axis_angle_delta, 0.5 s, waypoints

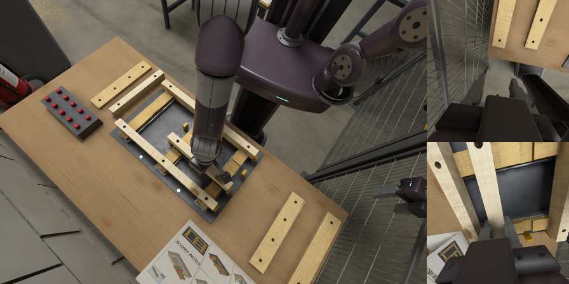R 430 -52 113, 0 2 -100, -98 22 0, 27. L 298 459 231, 0 1 -100, -19 -98 -1, 55. Base. Camera 582 7 768, -34 -11 -93, -47 88 7

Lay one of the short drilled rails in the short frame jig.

right position: -0.1 0.2 -0.6; rotation: 0.34 -0.58 0.74 0.7; gripper: 0.0
left position: 0.0 0.0 0.0; rotation: 0.96 0.28 0.07 0.1
base: 0.0 0.0 0.0
